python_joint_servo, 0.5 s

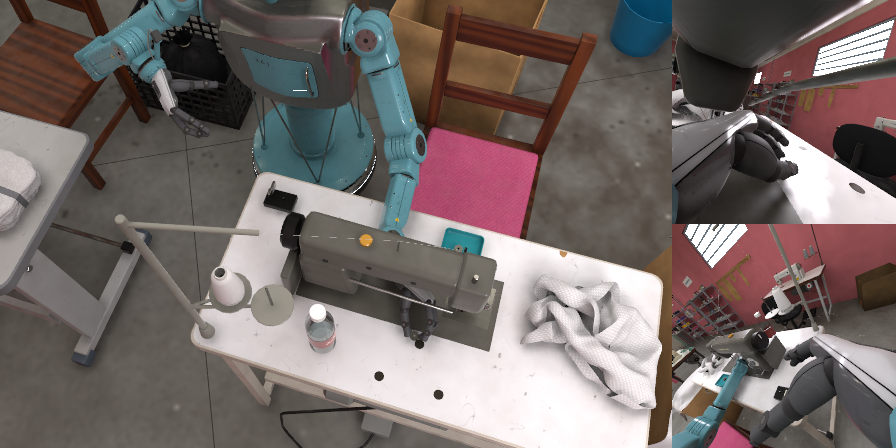R joints 70 47 -26 137 85 -69 97, 437 -61 1027, -24 89 -40, 96 16 -22, 96, tips 15 -12 123, 21 106 124, 4 106 125. L joints 46 29 -9 69 -42 -39 131, 744 526 786, 91 10 -41, -5 -94 -34, 23, tips 15 -36 125, 21 -81 126, 4 -67 126. Torso joints 139. Camera 1163 513 2204, -40 -15 -90, -30 95 -3
right.servo_j([1.227, 0.827, -0.447, 2.386, 1.482, -1.207, 1.696])
right.gripper.move(0.096)
right.move_thumb(0.015, -0.012, 0.123)
right.move_index(0.021, 0.106, 0.124)
right.move_middle(0.004, 0.106, 0.125)
left.servo_j([0.799, 0.512, -0.154, 1.196, -0.726, -0.685, 2.280])
left.gripper.move(0.023)
left.move_thumb(0.015, -0.036, 0.125)
left.move_index(0.021, -0.081, 0.126)
left.move_middle(0.004, -0.067, 0.126)
torso.move(0.139)

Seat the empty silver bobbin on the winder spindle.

left.servo_j([0.552, 0.623, -0.079, 1.500, -0.596, -0.659, 2.253])
left.gripper.move(0.008)
left.move_thumb(0.014, -0.039, 0.125)
left.move_index(0.021, -0.082, 0.126)
left.move_middle(0.005, -0.063, 0.125)
